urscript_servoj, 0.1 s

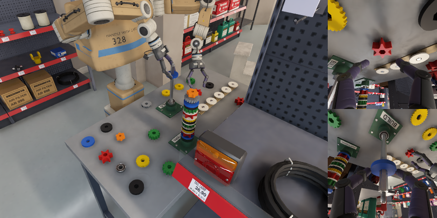R joints 119 0 -101 108 -66 -6 80, 396 18 233, 43 25 -87, -51 86 0, 54, tips 0 -34 146, 0 38 146. L joints 97 52 -124 120 -34 -22 18, 409 237 63, 39 -31 -87, 61 79 0, 60, tips 0 39 146, 0 -38 147. Torso joints 585. Base. Camera 987 -646 754, -53 55 -65, 71 70 1
servoj([2.0683, -0.0002, -1.7541, 1.8875, -1.1439, -0.1055, 1.3947]) # right
rq_move(145) # right
set_thumb([0.000, -0.034, 0.146]) # right
set_index([0.000, 0.038, 0.146]) # right
servoj([1.6860, 0.9079, -2.1592, 2.0863, -0.5914, -0.3828, 0.3134]) # left
rq_move(133) # left
set_thumb([0.000, 0.039, 0.146]) # left
set_index([0.000, -0.038, 0.147]) # left
set_torso([0.585])
set_base([0.000, 0.000, 0.0000])

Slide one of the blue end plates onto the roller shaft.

servoj([2.0055, -0.0146, -1.7960, 1.8944, -1.1229, -0.1821, 1.3956]) # right
rq_move(175) # right
set_thumb([0.000, -0.025, 0.144]) # right
set_index([0.000, 0.024, 0.144]) # right
